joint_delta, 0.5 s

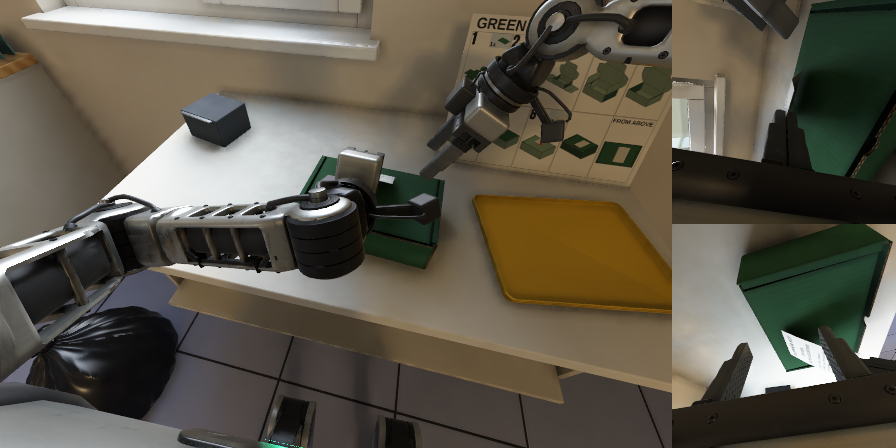R joints 107 34 -110 88 -61 59 -35, 511 -82 148, 8 42 -90, -98 18 0, 72. L joints 52 23 -75 130 -5 -97 -19, 445 17 144, 90 -14 -42, -42 7 -91, 0. Torso joints 360. Base. Camera 115 13 428, 63 11 -77, 17 -99 0

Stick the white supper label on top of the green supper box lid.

R452377519365507506480500 L455518455496435530532500 B500500500
